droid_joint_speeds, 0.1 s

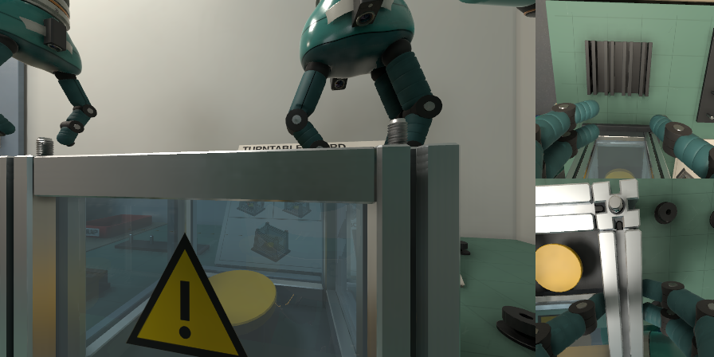R joints 134 75 -80 135 -59 87 24, 316 -147 185, -1 -2 -100, -46 -89 2, 24, tips 0 -21 145, 12 20 146, -12 19 146. L joints 131 69 -84 94 -65 98 26, 498 194 237, -1 0 -100, 88 -48 -1, 43, tips 0 31 145, 12 -30 146, -12 -30 146. Torso joints 418. Base. Head -17 0. Camera 187 -27 173, 96 -30 0, -30 -96 0

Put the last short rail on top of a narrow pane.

[-0.05, 0.00, -0.02, 0.03, -0.07, -0.04, 0.01, 0.93, 0.000, 0.000, 0.000, 0.000, 0.000, 0.000, 0.000, 0.000, 0.000, 0.00, 0.00, 0.00, 0.00, 0.00, 0.00, 0.00, 0.65, 0.000, 0.000, 0.000, 0.000, 0.000, 0.000, 0.000, 0.000, 0.000, 0.000, 0.000, 0.000, 0.00, 0.00, 0.00]
